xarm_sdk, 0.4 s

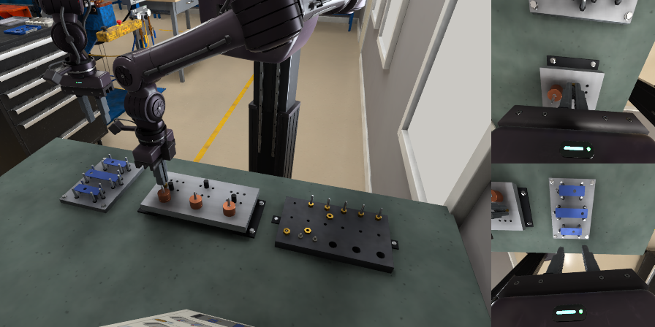R 403 -284 183, 0 0 -100, 34 -94 0, 34. L 421 -74 70, 0 0 -100, -97 -23 0, 5. Base. Camera 824 395 571, -69 -38 -61, -49 87 0
right.set_servo_cartesian([402.8, -283.6, 182.9, -179.9, 0.1, 19.9])
right.set_gripper_position(265)
left.set_servo_cartesian([420.6, -73.7, 70.3, -179.8, 0.1, -76.5])
left.set_gripper_position(35)
base.move(0.0, 0.0, 0.0)

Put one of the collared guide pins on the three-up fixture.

right.set_servo_cartesian([402.9, -283.7, 182.9, -180.0, 0.1, 19.9])
left.set_servo_cartesian([420.7, -73.8, 65.8, -179.8, -0.1, -76.6])
left.set_gripper_position(0)
base.move(-0.1, 0.1, 0.0)
